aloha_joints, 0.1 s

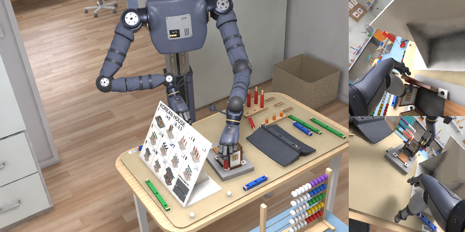R joints 32 35 -89 123 -4 -78 75, 333 -45 102, 0 0 -100, 96 29 0, 96, tips 15 -12 123, 21 106 124, 4 106 125, -13 107 122, -28 104 102. L joints 41 9 -34 60 34 -54 -11, 671 83 125, 2 -1 -100, -85 53 -2, 26, tips 15 -27 124, 24 -67 125, 6 -68 125, -10 -40 66, -21 -39 59. Torso joints 821. Base. Camera 2047 -252 1263, -83 8 -55, 15 98 -9
[0.713, 0.159, -0.587, 1.043, 0.596, -0.947, -0.190, 0.27, 0.015, -0.027, 0.124, 0.024, -0.067, 0.125, 0.006, -0.068, 0.125, -0.010, -0.040, 0.066, -0.021, -0.039, 0.059, 0.552, 0.614, -1.556, 2.149, -0.062, -1.358, 1.318, 1.00, 0.015, -0.012, 0.123, 0.021, 0.106, 0.124, 0.004, 0.106, 0.125, -0.013, 0.107, 0.122, -0.028, 0.104, 0.102, 0.821, 0.000, 0.000, 0.000]

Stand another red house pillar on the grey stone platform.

[0.717, 0.168, -0.584, 1.075, 0.595, -0.977, -0.177, 0.27, 0.015, -0.027, 0.124, 0.024, -0.068, 0.125, 0.006, -0.067, 0.125, -0.010, -0.041, 0.066, -0.021, -0.039, 0.060, 0.552, 0.614, -1.556, 2.149, -0.062, -1.359, 1.318, 1.00, 0.015, -0.012, 0.123, 0.021, 0.106, 0.124, 0.004, 0.106, 0.125, -0.013, 0.107, 0.122, -0.028, 0.104, 0.102, 0.821, 0.000, 0.000, 0.000]
